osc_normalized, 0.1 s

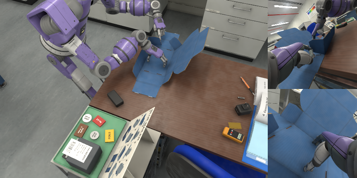R 435 146 756, 2 1 -100, 99 16 2, 88, tips 15 -5 124, 21 99 126, 4 98 125, -12 100 121. L 366 345 757, 19 -39 -90, -64 65 -42, 0, tips 33 -78 95, 28 -109 122, 5 -40 64, -10 -37 59. Base. Camera 768 -765 1771, -29 52 -80, 90 44 -4

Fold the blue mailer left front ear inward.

[0.000, 0.000, 0.000, 0.000, 0.000, 0.000, -0.52, 0.000, 0.000, 0.000, 0.000, 0.000, 0.000, 0.000, 0.000, 0.000, 0.000, 0.000, 0.000, 0.000, 0.000, 0.000, 0.000, 0.000, 0.000, 1.00, 0.000, 0.000, 0.000, 0.000, 0.000, 0.000, 0.000, 0.000, 0.000, 0.000, 0.000, 0.000, 0.000, 0.000, 0.000]
